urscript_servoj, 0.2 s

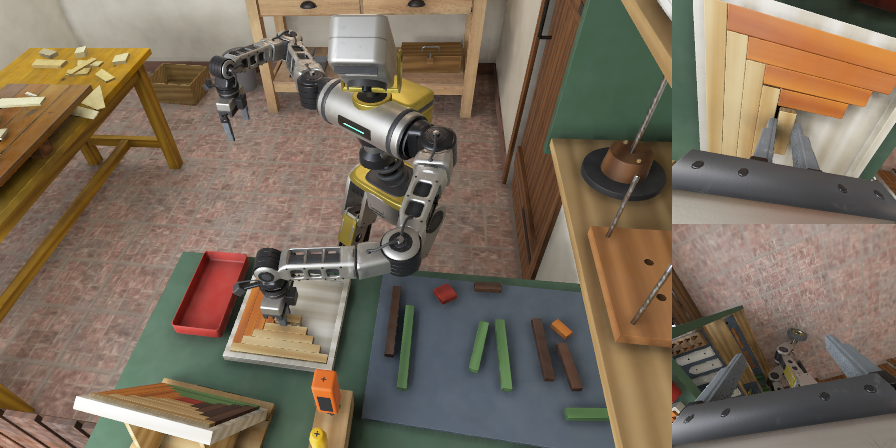R joints 90 120 -76 131 -81 101 -108, 198 -453 175, 0 0 -100, -87 -50 0, 110. L joints 78 26 -85 75 -99 87 -7, 525 136 43, -1 0 -100, -82 -58 1, 21. Torso joints 429. Base. Camera 828 750 1049, -44 -53 -72, -71 70 -8
servoj([1.5740, 2.0930, -1.3286, 2.2803, -1.4104, 1.7594, -1.8908]) # right
rq_move(0) # right
servoj([1.3695, 0.4615, -1.4813, 1.3030, -1.7353, 1.5259, -0.1187]) # left
rq_move(207) # left
set_torso([0.429])
set_base([0.000, 0.000, 0.0000])

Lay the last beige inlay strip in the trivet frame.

servoj([1.3714, 0.4477, -1.4811, 1.2784, -1.7356, 1.5243, -0.1299]) # left
rq_move(228) # left
